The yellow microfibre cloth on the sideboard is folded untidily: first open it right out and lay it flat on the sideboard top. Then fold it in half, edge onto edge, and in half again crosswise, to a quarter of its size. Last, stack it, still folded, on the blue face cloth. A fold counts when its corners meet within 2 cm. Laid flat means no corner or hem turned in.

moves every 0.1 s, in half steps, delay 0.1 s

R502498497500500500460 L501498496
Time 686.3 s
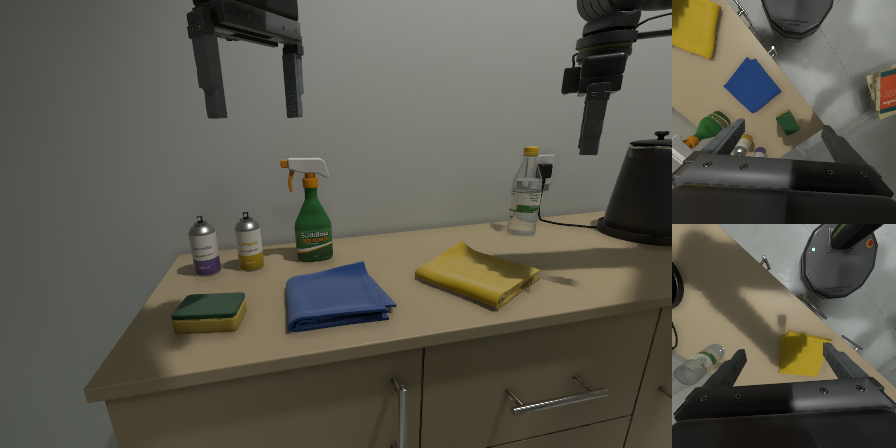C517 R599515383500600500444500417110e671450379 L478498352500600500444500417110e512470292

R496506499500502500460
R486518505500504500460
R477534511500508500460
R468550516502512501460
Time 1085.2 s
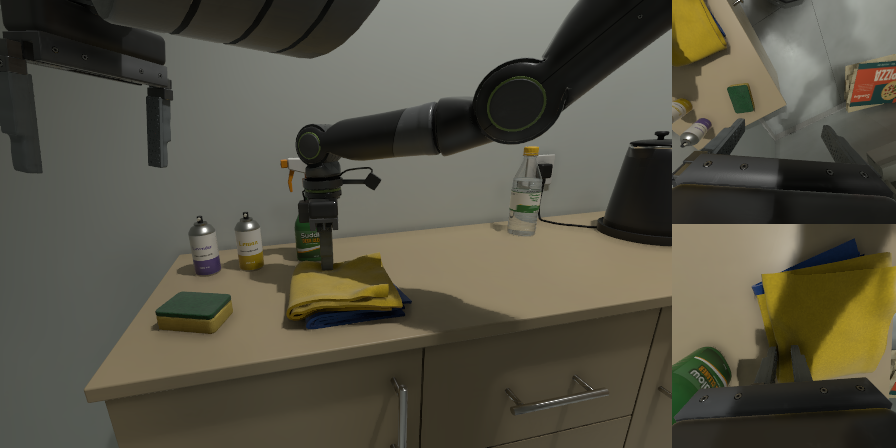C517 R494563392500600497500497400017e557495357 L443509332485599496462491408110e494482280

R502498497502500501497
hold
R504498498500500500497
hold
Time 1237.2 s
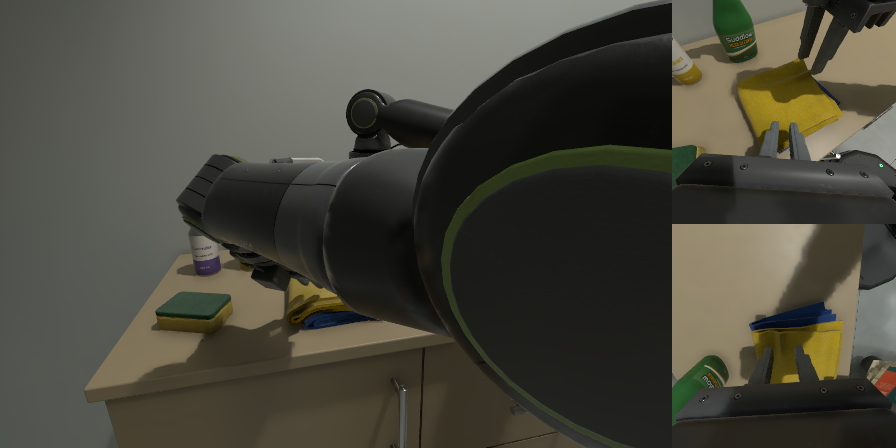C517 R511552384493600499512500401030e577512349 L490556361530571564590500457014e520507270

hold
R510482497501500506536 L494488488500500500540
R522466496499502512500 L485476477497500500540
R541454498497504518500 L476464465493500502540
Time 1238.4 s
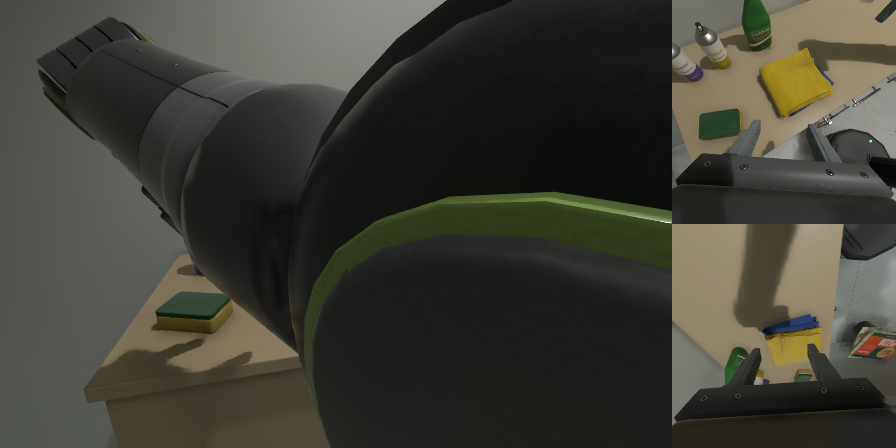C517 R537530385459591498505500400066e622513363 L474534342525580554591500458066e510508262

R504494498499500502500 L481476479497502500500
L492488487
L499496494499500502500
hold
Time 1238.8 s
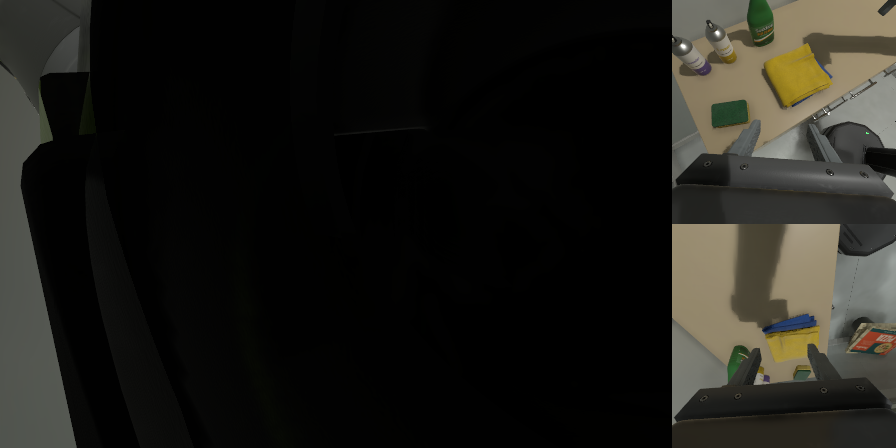C517 R538529385458591497505499400066e623512364 L470530338525582552590500457066e507507261

hold
hold
hold
hold
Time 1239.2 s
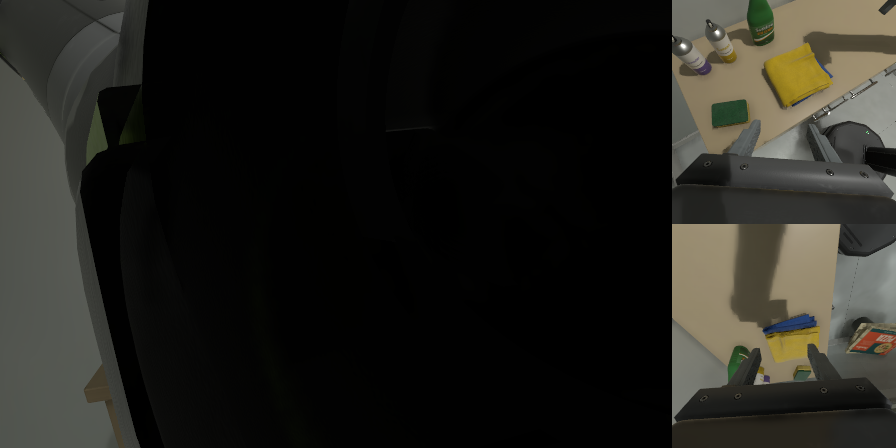C517 R538530385458591497505499400066e623512364 L471530338524582552590500457066e507507261

hold
hold
hold
hold
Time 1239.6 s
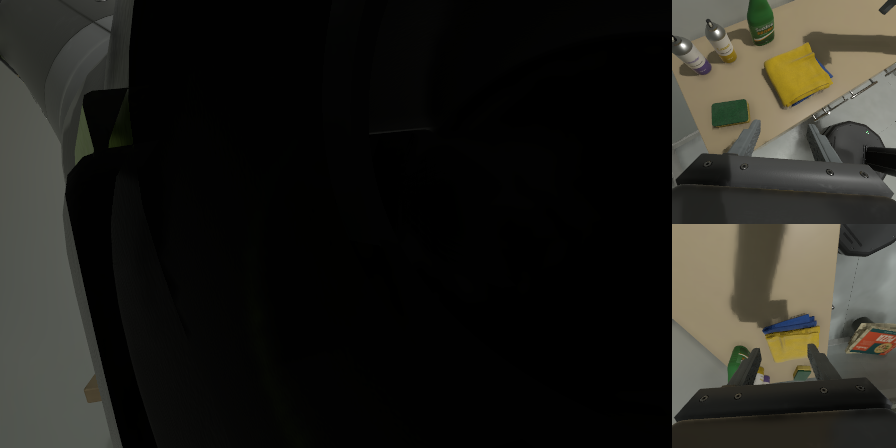C517 R538530385458591497505499400066e623512364 L470530338524582552590500457066e507507261

hold
hold
hold
hold
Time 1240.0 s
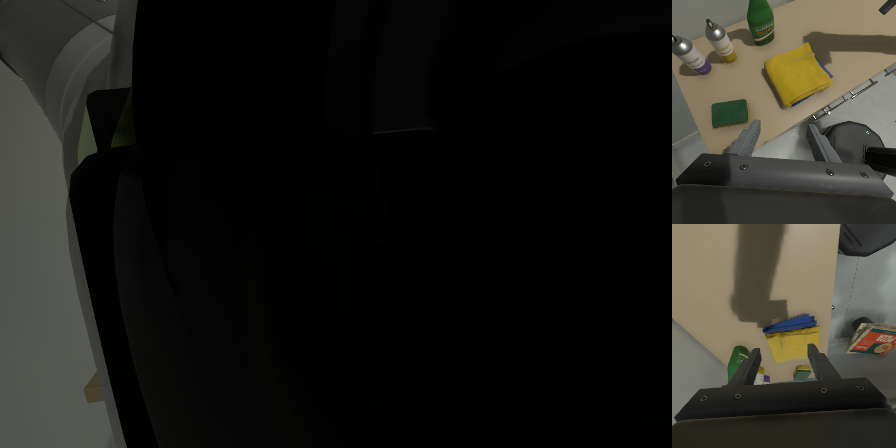C517 R538530385458591497505499400066e623512364 L470530338524582552590500457066e507507261

done
